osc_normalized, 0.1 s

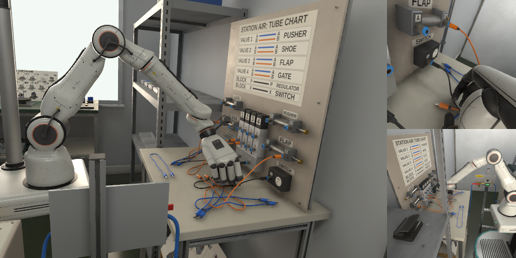R 667 -229 875, 28 -2 -96, -7 -100 0, 17, tips 24 39 154, 24 94 156, 9 61 105, -14 57 94, -30 56 84. Base. Camera 74 -988 1311, 46 85 -24, 88 -46 8

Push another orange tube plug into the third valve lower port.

[0.000, 0.000, 0.000, 0.000, 0.000, 0.000, 0.75, 0.000, 0.000, 0.000, 0.000, 0.000, 0.000, 0.000, 0.000, 0.000, 0.000, 0.000, 0.000, 0.000, 0.000, 0.000, 0.000, 0.000, 0.000]
